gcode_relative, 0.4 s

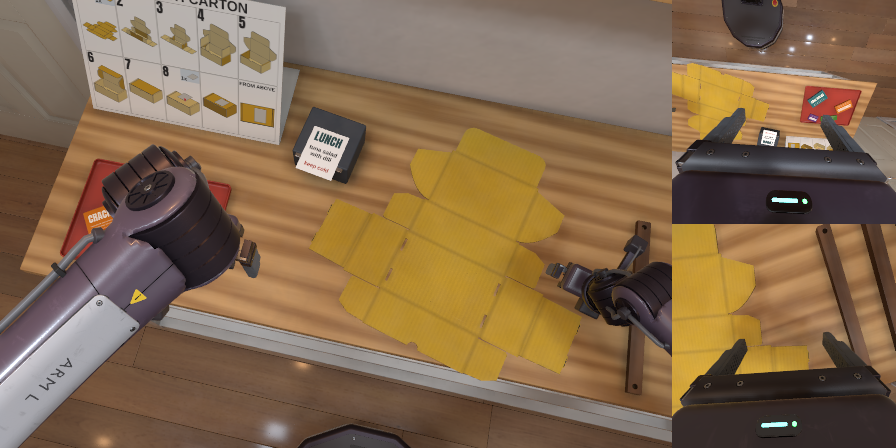R 580 -276 984, 33 -9 -94, -26 -97 0, 110. L 406 304 1341, 0 0 -100, 0 100 0, 110. Base. Camera 258 108 2023, 31 7 -95, 21 -98 0

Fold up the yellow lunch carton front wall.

T1 G91 G1 X-0.1 Y-0.2 Z0.0
T2 G91 G1 X6.2 Y33.0 Z-0.1 A-3.0 B-4.0 C-4.1 S110.0
